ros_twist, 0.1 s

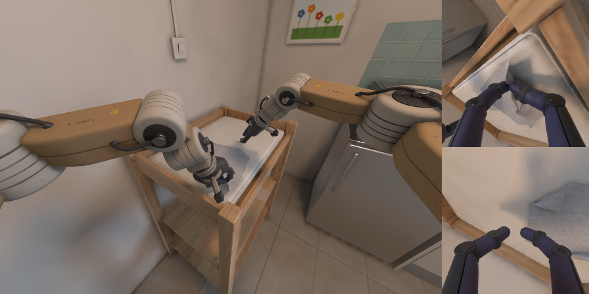R 670 -219 981, 62 19 -76, -71 56 -43, 14, tips 0 -16 146, 0 15 147. L 446 -83 955, 40 -38 -84, -6 90 -43, 0, tips 0 -1 142, 0 -11 148. Head -10 33. Camera 119 -17 1305, 82 -15 -55, -17 -98 0

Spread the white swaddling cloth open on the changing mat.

right_twist: {linear: {x: -0.050, y: 0.048, z: -0.012}, angular: {x: 0.38, y: 0.29, z: -0.56}}
right_gripper: {position: 0.015}
right_thumb: {thumb_x: 0.000, thumb_y: 0.000, thumb_z: 0.000}
right_index: {index_x: 0.000, index_y: 0.000, index_z: 0.000}
left_twist: {linear: {x: 0.000, y: 0.000, z: 0.000}, angular: {x: 0.00, y: 0.00, z: 0.00}}
left_gripper: {position: 0.000}
left_thumb: {thumb_x: 0.000, thumb_y: 0.000, thumb_z: 0.000}
left_index: {index_x: 0.000, index_y: 0.000, index_z: 0.000}
head: {pan: 0.00, tilt: 0.00}
